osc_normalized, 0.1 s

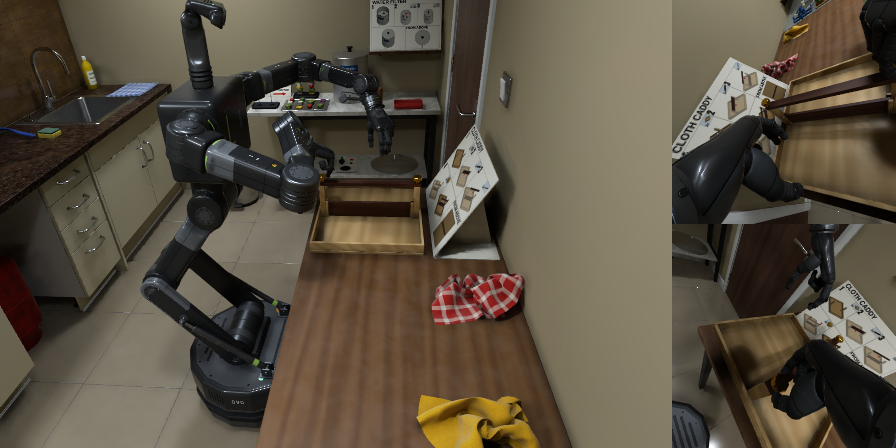R 321 49 164, 0 1 -100, 84 54 0, 16, tips 14 26 124, 15 70 125, 6 44 70, -10 42 62, -22 41 56. L 499 215 189, 0 0 -100, -54 84 0, 69, tips 15 -5 125, 24 -89 125, 6 -89 125, -10 -41 66, -22 -39 60. Base. Camera 540 -1289 833, -11 84 -54, 99 11 -4

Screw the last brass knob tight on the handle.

[0.000, 0.000, 0.000, 0.000, 0.000, 0.000, 0.62, -0.035, 0.006, -0.001, 0.038, -0.012, -0.001, 0.000, 0.000, 0.000, 0.000, 0.000, 0.000, 0.000, 0.000, 0.000, 0.000, 0.000, 0.000, 0.000, 0.000, 0.000, -0.44, 0.000, 0.000, 0.000, 0.000, 0.000, 0.000, 0.000, 0.000, 0.000, 0.000, 0.000, 0.000, 0.000, 0.000, 0.000, 0.000, 0.000, 0.000]
